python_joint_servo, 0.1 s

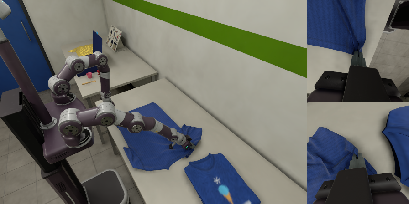R joints 15 88 26 22 8 2 -13, 687 -357 23, 64 -17 -75, -19 -98 5, 5. L joints 13 56 30 105 0 -8 -102, 316 245 27, -5 -1 -100, -100 0 5, 2. Torso joints 833. Base. Camera 112 -907 1034, 37 69 -63, 86 -51 -5
right.servo_j([0.265, 1.539, 0.459, 0.381, 0.141, 0.042, -0.227])
right.gripper.move(0.005)
left.servo_j([0.219, 0.972, 0.529, 1.838, -0.005, -0.144, -1.788])
left.gripper.move(0.002)
torso.move(0.833)
base.move(0.000, 0.000, 0.000)

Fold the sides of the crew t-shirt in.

right.servo_j([0.266, 1.544, 0.458, 0.378, 0.141, 0.043, -0.228])
right.gripper.move(0.006)
left.servo_j([0.219, 0.972, 0.528, 1.838, -0.008, -0.143, -1.785])
left.gripper.move(0.000)
